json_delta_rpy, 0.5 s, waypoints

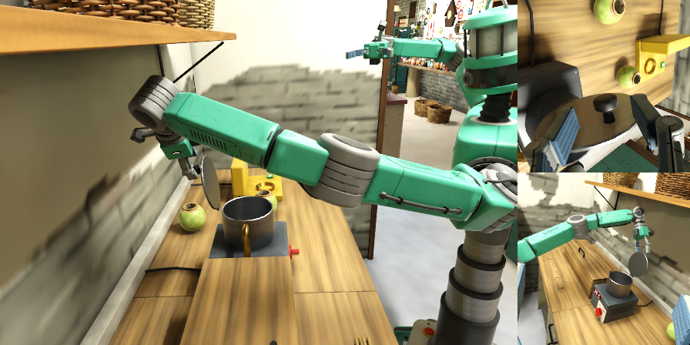R 414 -99 1403, -9 99 -7, 100 9 -1, 116. L 600 551 1213, 32 -55 -77, 53 -57 63, 50. Base. Camera 43 1036 1476, 56 -74 -38, -81 -58 -6

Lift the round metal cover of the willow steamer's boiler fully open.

{"right": {"position": {"x": -0.4, "y": 0.5, "z": 0.2}}, "left": {"position": {"x": -72.7, "y": 42.7, "z": 11.5}, "rotation": {"roll": 1.6, "pitch": -10.3, "yaw": -0.6}, "grip": 1.00}, "base": {"forward": -0.2, "left": -0.3, "turn_left": 0.0}}
